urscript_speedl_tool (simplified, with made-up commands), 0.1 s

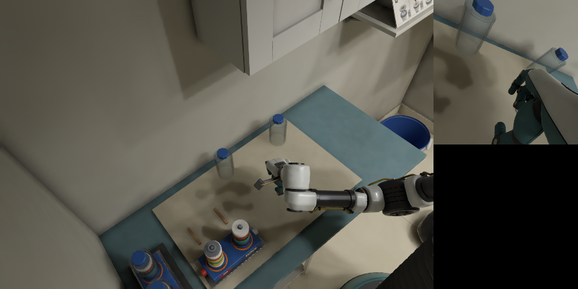R 78 1017 582, -4 100 -1, -26 0 97, 34, tips 16 13 109, 15 80 111, 6 43 74, -10 40 66, -22 39 60. Base. Camera 1965, -9 80 60, 99 12 0

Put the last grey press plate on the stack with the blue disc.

speedl(in_tool([-0.168, 0.138, 0.101, 0.03, -0.01, 0.31]), a=5)
rq_move(163)
set_thumb([0.000, 0.000, 0.000])
set_index([0.000, 0.000, 0.000])
set_middle([0.000, 0.000, 0.000])
set_ring([0.000, 0.000, 0.000])
set_little([0.000, 0.000, 0.000])
set_base([0.000, 0.000, 0.00])
